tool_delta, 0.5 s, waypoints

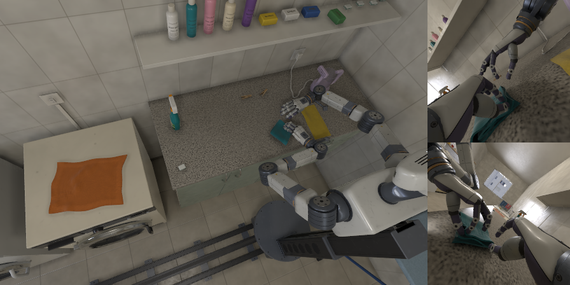R 575 1138 737, -49 83 -28, -72 -56 -41, 52, tips 25 38 125, 21 75 125, 4 136 116, -15 132 110, -34 116 93. L 585 1167 646, -31 83 47, 46 56 -69, 21, tips 25 -36 125, 21 -52 123, 4 -93 126, -12 -94 122, -28 -95 107. Base. Camera 1196, 9 90 42, 100 -10 0

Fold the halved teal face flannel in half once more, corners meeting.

R501498498500500500501t523512494i501521500m500504498r499501499l501500501 L499501502500500500485t500497499i499504499m500500500r500500500l500500500 B500500500
